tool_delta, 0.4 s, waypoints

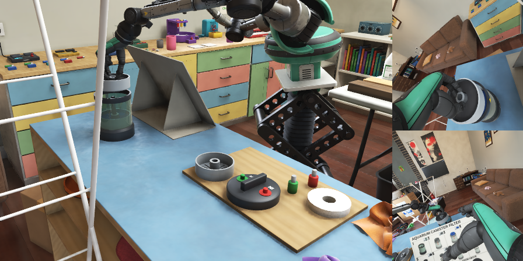R -105 132 1541, 8 51 -86, -98 -12 -16, 96, tips 15 -12 123, 21 106 124, 4 106 125, -13 107 122, -28 104 102. L -273 313 1192, -2 100 -5, 93 0 -37, 19, tips 15 -30 124, 24 -65 126, 6 -63 125, -10 -42 56, -22 -41 51. Base. Camera 526, 0 39 92, 100 -1 0

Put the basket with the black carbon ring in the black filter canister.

R500500500 L502493539501502500485t502481494i498511497m500507497r500500500l500500500 B500500500
